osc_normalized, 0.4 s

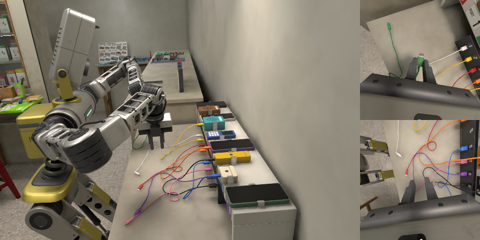R 367 -153 191, -1 27 -96, 100 4 0, 25. L 359 221 145, 31 39 -87, 78 -62 0, 15. Base. Camera 393 -988 610, 7 93 -37, 99 -10 -6

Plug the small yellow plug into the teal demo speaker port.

[-0.136, -0.211, -0.084, -0.016, -0.009, 0.437, 0.55, 0.077, -0.265, 0.003, 0.004, 0.001, -0.223, 1.00, 0.000, 0.000, 0.000]
